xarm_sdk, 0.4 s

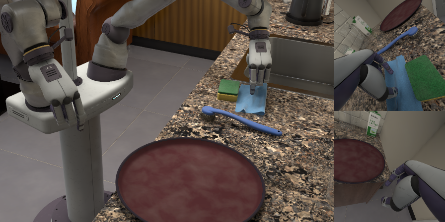R 495 -467 157, 3 14 -99, 94 -34 -2, 11, tips 17 28 137, 25 74 138, 6 36 98, -11 31 88. L 655 168 48, 5 3 -100, -58 81 0, 16, tips 16 -25 137, 25 -78 138, 5 -36 98, -11 -30 88. Camera 1149 -1034 694, -49 71 -51, 81 59 4
right.set_servo_cartesian([495.4, -467.3, 157.4, -178.7, -8.3, 70.0])
right.set_gripper_position(85)
right.move_thumb(16.5, 28.0, 136.8)
right.move_index(24.5, 74.1, 137.9)
right.move_middle(5.5, 36.1, 98.3)
right.move_ring(-10.9, 30.7, 88.4)
left.set_servo_cartesian([655.5, 168.1, 47.7, -179.8, 3.2, -144.4])
left.set_gripper_position(129)
left.move_thumb(16.2, -24.6, 136.9)
left.move_index(24.8, -77.7, 138.3)
left.move_middle(5.5, -36.4, 98.3)
left.move_ring(-10.9, -30.3, 88.4)

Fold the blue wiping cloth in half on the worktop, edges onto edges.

right.set_servo_cartesian([479.8, -514.9, 162.0, -178.8, -7.5, 68.7])
right.move_thumb(16.5, 28.1, 136.8)
right.move_index(24.3, 74.8, 138.4)
right.move_middle(5.5, 36.2, 98.4)
right.move_ring(-10.9, 31.0, 88.3)
left.set_servo_cartesian([657.2, 163.0, 44.7, -179.3, 4.0, -149.3])
left.move_thumb(16.3, -24.3, 137.0)
left.move_index(25.2, -77.8, 138.3)
left.move_middle(5.5, -36.5, 98.5)
left.move_ring(-10.9, -30.2, 88.7)
